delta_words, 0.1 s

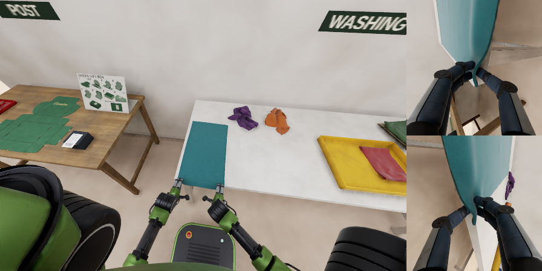R 99 850 271, 18 50 85, 11 -87 49, 0, tips 0 -9 146, 12 7 148, -12 8 147. L -139 850 304, 15 50 85, -8 87 -49, 0, tips 0 10 146, 12 -6 148, -12 -9 148. Base. Head 8 52. Camera 861, 0 79 62, 100 0 0

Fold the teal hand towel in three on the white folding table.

R up 16 away 3 tipright 1t500517492i500484493m500487494 L right 1 up 18 away 4 tipaway 0 close 1t500483492i500514493m500516493 B500500500
